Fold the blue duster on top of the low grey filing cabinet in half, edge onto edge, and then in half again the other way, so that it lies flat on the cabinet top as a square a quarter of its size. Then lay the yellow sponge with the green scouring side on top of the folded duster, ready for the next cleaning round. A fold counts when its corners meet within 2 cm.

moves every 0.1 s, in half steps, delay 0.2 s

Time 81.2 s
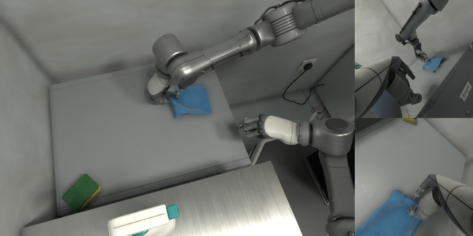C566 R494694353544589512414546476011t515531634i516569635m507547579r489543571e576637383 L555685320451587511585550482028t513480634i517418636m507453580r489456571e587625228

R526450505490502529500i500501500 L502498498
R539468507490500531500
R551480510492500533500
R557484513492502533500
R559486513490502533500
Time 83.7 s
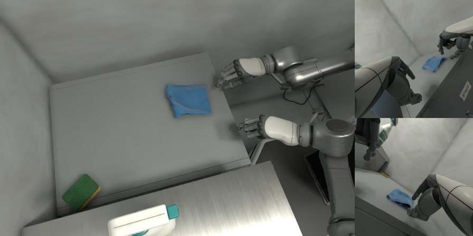C566 R538689364431570484432429484013t515530634i516571635m507547580r489543571e670640379 L555684320451587511585550482028t513480634i517418636m507453580r489456571e586625228

R479518489
R477518489
R475514489
R473510489
R471506488
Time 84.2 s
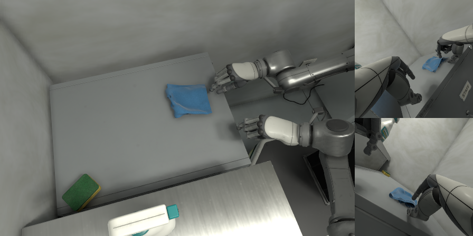C566 R533693362431571483431429483013t515530634i516571635m507547580r489543571e664643378 L555684320451587511585550482028t513480634i517418636m507453580r489456571e586625228

R469500488
R473500491
R475500491
R487500494t500498500
hold
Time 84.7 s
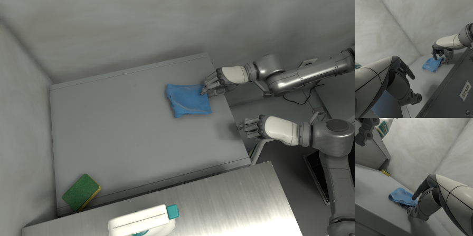C566 R525695359431571483431429483012t515531634i516571635m507547580r489543571e657646376 L555684320451587511585550482028t513480634i517418636m507453580r489456571e586625228

R502498498
Rt499497501
Rt499496501
R500500498
R498502498
R496502498
R496502498t499496501
Rt499495501
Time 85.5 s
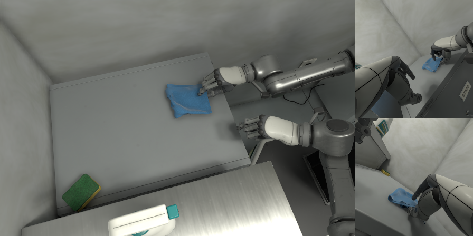C566 R523695358431571483431429483012t515531634i516571635m507547580r489543571e655647375 L555684320451587511585550482028t513480634i517418636m507453580r489456571e586625228

hold
Rt500499500i500499500
R500500498t500504499i501494499m500500499r500500499
Rt500509498i501490498m500500496r500500497
Rt501512497i502488496r500500497
Rt499497501i499504501m500500502r500500502
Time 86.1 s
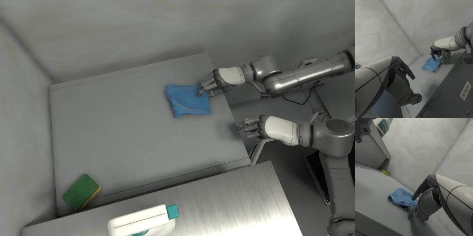C566 R523695358432571483431430483010t516532634i517569635m507547580r489543571e654647375 L555684320451587511585550482028t513480634i517418636m507453580r489456571e586625228

Rt499495502i499505502r500500503
Rt499497501i499503501m500500502r500500502
Rt500508498i501491498m500500498r500501498
Rt500500501i500500501m500500501r500500501
Rt500498501m500500501r500500501
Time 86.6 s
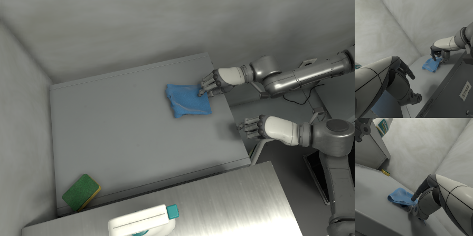C566 R522695358431571483431430483005t516535634i517566635m507547580r489543571e654647375 L555684320451587511585550482028t513480634i517418636m507453580r489456571e586625228

R500496498t500503500i500499500r500500501
Rt500501500i500499500
hold
Rt500499501i500500501
Rt500502499i500497499
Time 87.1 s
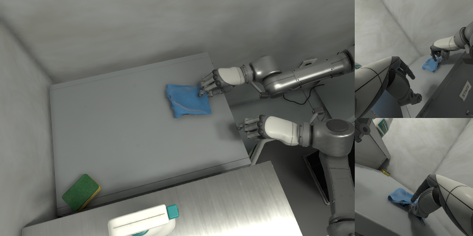C566 R522695358432571483431430483000t517539634i517563635m507547580r489544571e654647375 L555684320451587511585550482028t513480634i517418636m507453580r489456571e586625228

Rt501511497i502489496m500500498r500500498
Rt500501500i500498500m499500500r500499500
Rt500505499i501495499m500500499r500500499
Rt501510496i502489496m500500497r500500497
R502496500t502517494i503484493
Rt503525489i505476488m500500497r500500497
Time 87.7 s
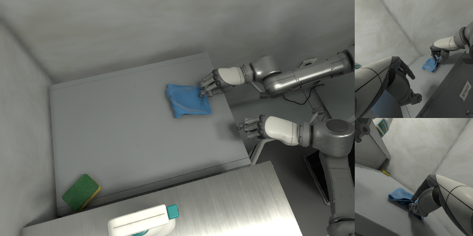C566 R522695358431571483431430483000t517542634i518559635m507547579r489543570e654647375 L555684320451587511585550482028t513480634i517418636m507453580r489456571e586625228

Rt503527488i505474487m500500497r500500497
Rt503527487i505474486m500500497r500500497
Rt503527487m500500497r500501497
Rt503527487i505473486m500500497r500501497
Rt503527487m500500497r500501497
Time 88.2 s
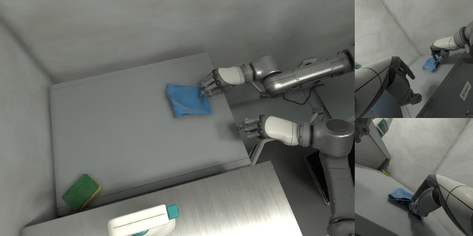C566 R522695358432571483431430483000t517543633i518558634m507547574r489544565e654647375 L555684320451587511585550482028t513480634i517418636m507453580r489456571e586625228

Rt503527487m500500497r500501498
Rt503527487m500500497r500501498
R500496498t503527487m500501498r500501499
R496484498500500496500t503527487m500501498
R492472497503500490500t503527487r500501500
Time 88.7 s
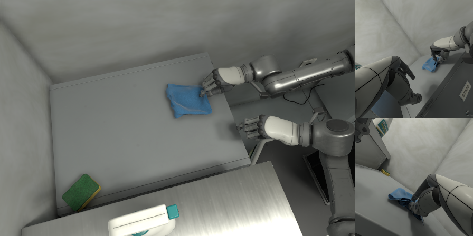C566 R522695358432571483431430483000t517543633i518558635m507547569r489546561e654647375 L555684320451587511585550482028t513480634i517418636m507453580r489456571e586625228

R488464497504500484500t503527487
R489460495504500482500t503527487
R488464497504500484500t503527487
R490470497503500488500t503527487
R496480498t503527487
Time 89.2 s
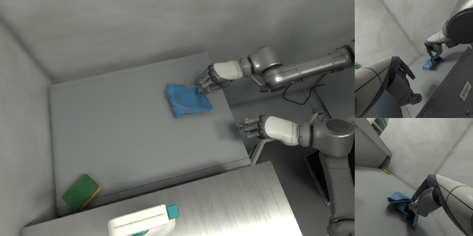C566 R520687357440579486423439482000t517543633i518558635m507548568r489547560e653647377 L555684320451587511585550482028t513480634i517418636m507453580r489456571e586625228

R500490498500500498500t503527487
Rt503527487
Rt503527487
Rt503527487
Rt503527487
Rt503527487
R506498501t503527487 L499498506500502502500t501497500i500501500
R510498501500496500500t503527487 L496502520501504506500t501498500i500502500e513514508
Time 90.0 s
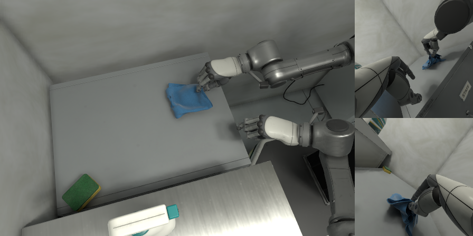C566 R519684357444582486421442481000t517543633i518558635m507548568r489547560e652647379 L555684320451587511585550482028t513480634i517418636m507453580r489456571e586625228

R514496504500492500500t503527487 L494504532503508510500e520520515
R517496508500488500500t503527487 L493504537503510510500
R519496508500486500500t503527487 L491504539503510512500
R519496508500486500500t503527487 L489506541505510513500
R519496508500486500500t503527487 L489506539505510511500
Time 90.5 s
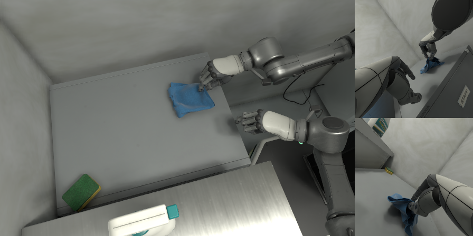C566 R521684358445582483422442477000t517543633i518558635m507548568r489547560e653644386 L553685326447584515581555478026t514478634i517420636m507453580r489456571e589628231

R519496506500486500500t503527487 L491504539505512511500e509508525
R517496506500488500500t503527487 L492504537505510511500e518516520
R516498504500490500500t503527487 L492504533503510510500e524520519
R512496503t503527487 L495502524503508508500e519516512
R506498501500496500500t503527487 L499500510e509508505
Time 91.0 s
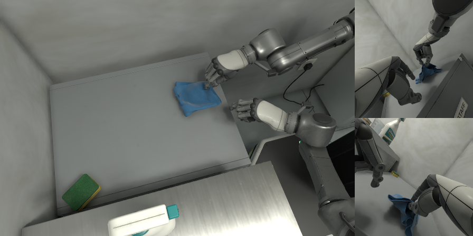C566 R526684360447582477425443467000t517543633i518558635m507548568r489547560e652638402 L549687338440577523572564473026t514478634i517420636m507453580r489456571e591630239

R502498498500498500500t503527487
Rt503527487
Rt503527487
Rt503527487
Rt503527487 L502498500
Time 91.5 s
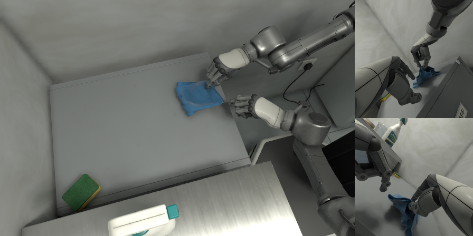C566 R527684361448582476426443465000t517543633i518558635m507548568r489547560e652636405 L548687341438574526568567471026t514478634i517420636m507453580r489456571e594632241

Rt503527487 L491496505e507506505
Rt503527487 L481496510e515510506
Rt503527487 L476496511e517512508
Rt503527487 L474496513e517512510
Rt503527487 L474496513e517512512
R502498500t503527487 L473496511e516510514
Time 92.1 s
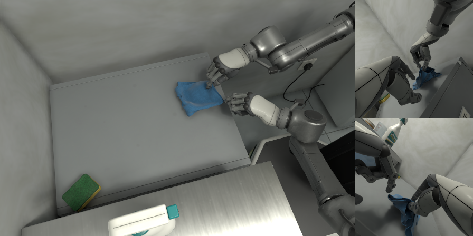C566 R527684361448582475426443465000t517543633i518558635m507548568r489547560e652636405 L545687343438574526569567471026t514478634i517420636m507453580r489456571e596634242

Rt503527487 L472498513e516510516
Rt503527487 L472498513e514510520
Rt503527487 L475500511e510506519
Rt503527487 L479500508e506502519
Rt503527487 L487500505
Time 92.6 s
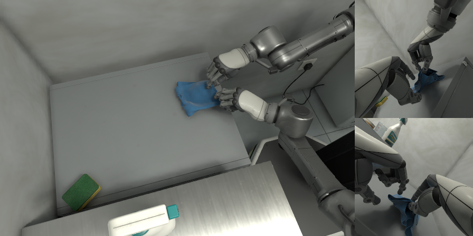C566 R527684361448582475426443465000t517543633i518558635m507548568r489547560e652636405 L536687347438574525569567471026t514478634i517420636m507453580r489456571e601637246

Rt503527487
Rt503527487
Rt503527487 Lt500498500i499502500
Rt503527487 Li500502500
Rt503527487 Lt501492499i501508499m500500499r500500499
Rt503527487 Lt500498500i500502500m500500501r500501500
Rt503527487 Lt500494499i500506499m500500499r500500499
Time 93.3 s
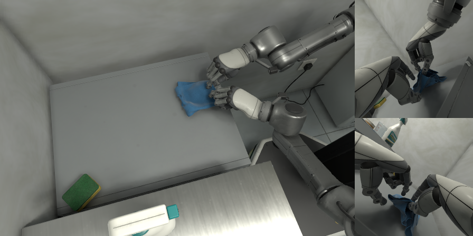C566 R527684361448582475426443465000t517543633i518558635m507548568r489547560e652636405 L533687348438574526568567471024t514477634i516421636m507453580r489456571e601637248

Rt503527487 Lt500501500i499499500m500500501r500500501
Rt503527487 Lt500498500i500502500
Rt503527487 Lt501493499i501507499m500500499r500500498
Rt503527487 Lt500500501i500501500m500499500r501500500
Rt503527487
Rt503527487 Lt500502501i499498501m500500501r500500501
Rt503527487 Lt500498499
